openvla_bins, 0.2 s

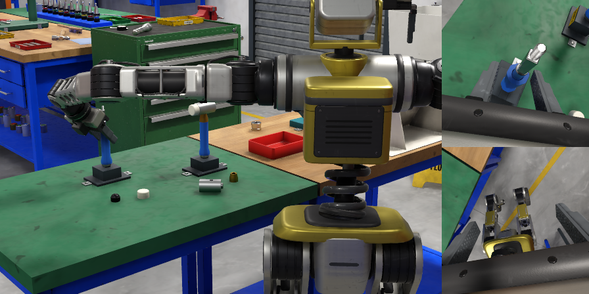R 417 -276 1793, 1 95 30, 100 1 -8, 110. L -324 -28 1993, 42 53 74, 80 17 -58, 47. Base. Camera 689, -1 -95 -30

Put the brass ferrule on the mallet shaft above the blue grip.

128 128 128 128 128 128 255 119 125 112 128 128 128 108 128 128 128
